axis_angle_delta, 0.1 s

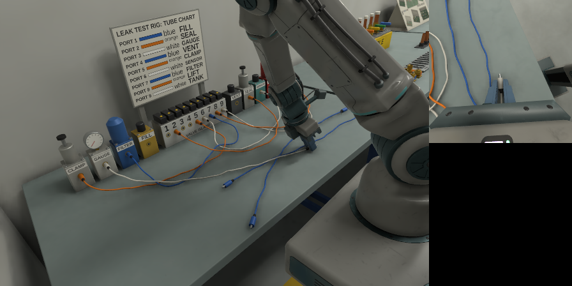R 346 -149 867, -13 -41 -90, -95 31 0, 11. Base. Camera -41 506 1353, 68 -51 -52, -65 -75 -12

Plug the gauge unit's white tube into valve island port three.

position: 0.5 0.3 1.6; rotation: 0.84 -0.53 0.08 0.1; gripper: 0.0
base: 0.0 0.0 0.0
